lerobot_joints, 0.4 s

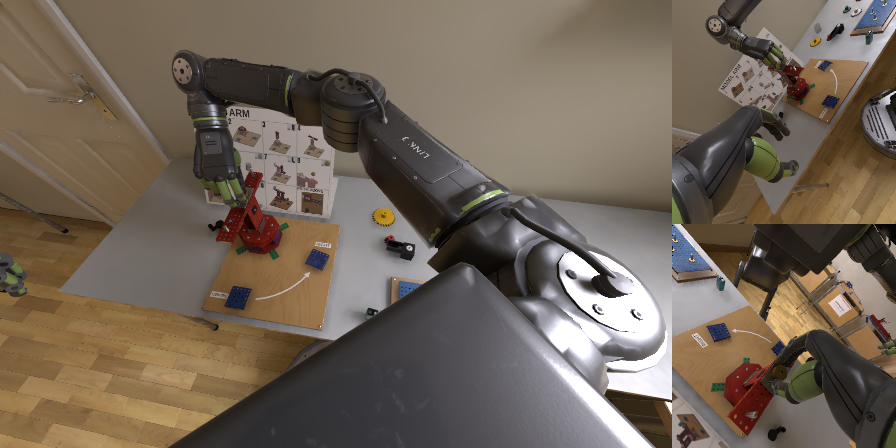R joints 93 4 -93 45 128 -107 -113, 492 -19 1012, 0 0 -100, -93 36 0, 25, tips 15 27 124, 23 65 125, 6 70 126, -10 40 66, -22 39 60. L joints 84 83 -66 109 118 -78 -38, 388 329 1083, 0 0 -100, -42 91 0, 40, tips 15 -19 125, 23 -74 125, 6 -75 126, -10 -40 66, -21 -39 60. Torso joints 430. Base. Head -30 55. Camera 85 -33 1387, 49 -29 -82, -50 -87 0
{"right_j1.pos": 93.3, "right_j2.pos": 3.9, "right_j3.pos": -92.8, "right_j4.pos": 44.7, "right_j5.pos": 127.8, "right_j6.pos": -106.7, "right_j7.pos": -112.8, "right_grip.pos": 27, "right_thumb_x.pos": 14.7, "right_thumb_y.pos": 26.8, "right_thumb_z.pos": 124.2, "right_index_x.pos": 23.5, "right_index_y.pos": 64.8, "right_index_z.pos": 125.1, "right_middle_x.pos": 6.4, "right_middle_y.pos": 69.7, "right_middle_z.pos": 125.6, "right_ring_x.pos": -9.6, "right_ring_y.pos": 40.5, "right_ring_z.pos": 65.6, "right_little_x.pos": -21.6, "right_little_y.pos": 39.4, "right_little_z.pos": 59.6, "left_j1.pos": 84.5, "left_j2.pos": 83.4, "left_j3.pos": -66.4, "left_j4.pos": 108.8, "left_j5.pos": 118.0, "left_j6.pos": -77.9, "left_j7.pos": -37.9, "left_grip.pos": 42, "left_thumb_x.pos": 14.8, "left_thumb_y.pos": -19.1, "left_thumb_z.pos": 124.8, "left_index_x.pos": 23.4, "left_index_y.pos": -74.3, "left_index_z.pos": 125.4, "left_middle_x.pos": 6.0, "left_middle_y.pos": -74.6, "left_middle_z.pos": 125.5, "left_ring_x.pos": -9.8, "left_ring_y.pos": -40.2, "left_ring_z.pos": 66.2, "left_little_x.pos": -21.4, "left_little_y.pos": -38.9, "left_little_z.pos": 59.6, "t1.pos": 429.5, "forward.pos": 0.0, "left.pos": 0.0, "turn_left.pos": 0.0, "pan.pos": -29.8, "tilt.pos": 55.1}

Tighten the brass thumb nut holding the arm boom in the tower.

{"right_j1.pos": 92.9, "right_j2.pos": 13.1, "right_j3.pos": -92.2, "right_j4.pos": 57.3, "right_j5.pos": 130.2, "right_j6.pos": -91.8, "right_j7.pos": -91.8, "right_grip.pos": 7, "right_thumb_x.pos": 15.4, "right_thumb_y.pos": 34.6, "right_thumb_z.pos": 122.1, "right_index_x.pos": 23.6, "right_index_y.pos": 62.2, "right_index_z.pos": 124.1, "right_middle_x.pos": 6.4, "right_middle_y.pos": 64.7, "right_middle_z.pos": 124.6, "right_ring_x.pos": -9.6, "right_ring_y.pos": 40.5, "right_ring_z.pos": 63.6, "right_little_x.pos": -20.6, "right_little_y.pos": 39.4, "right_little_z.pos": 57.6, "left_j1.pos": 84.2, "left_j2.pos": 83.5, "left_j3.pos": -66.5, "left_j4.pos": 109.0, "left_j5.pos": 117.9, "left_j6.pos": -77.5, "left_j7.pos": -38.0, "left_grip.pos": 42, "left_thumb_x.pos": 15.1, "left_thumb_y.pos": -18.5, "left_thumb_z.pos": 124.9, "left_index_x.pos": 22.7, "left_index_y.pos": -75.0, "left_index_z.pos": 125.3, "left_middle_x.pos": 6.0, "left_middle_y.pos": -74.7, "left_middle_z.pos": 125.5, "left_ring_x.pos": -9.9, "left_ring_y.pos": -40.3, "left_ring_z.pos": 65.5, "left_little_x.pos": -20.8, "left_little_y.pos": -38.9, "left_little_z.pos": 59.8, "t1.pos": 432.2, "forward.pos": 0.0, "left.pos": -0.2, "turn_left.pos": 0.0, "pan.pos": -29.8, "tilt.pos": 55.1}
